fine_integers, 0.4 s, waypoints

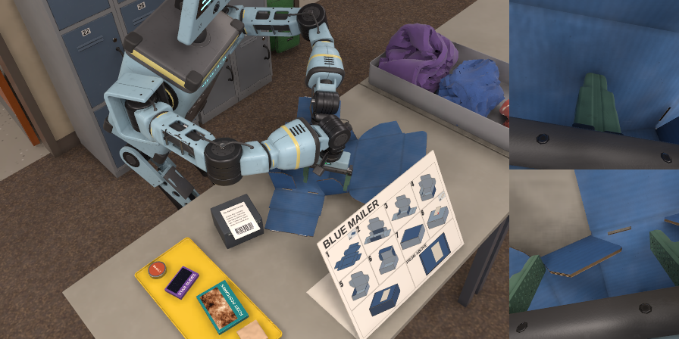R 587 -159 72, -10 0 -99, -99 -13 10, 109. L 506 -26 16, -10 -28 -95, 13 -95 27, 0. Base. Camera 881 -1136 1188, -33 61 -72, 92 39 -9
58669,-15918,7189,23095,-20258,-1140,10934,50588,-2592,1603,28500,1669,-1692,0,0,0,0

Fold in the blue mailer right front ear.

55329,-16368,9770,22347,-19616,-2292,10820,50601,-2579,608,28532,1658,-1775,0,-3,-2,-3
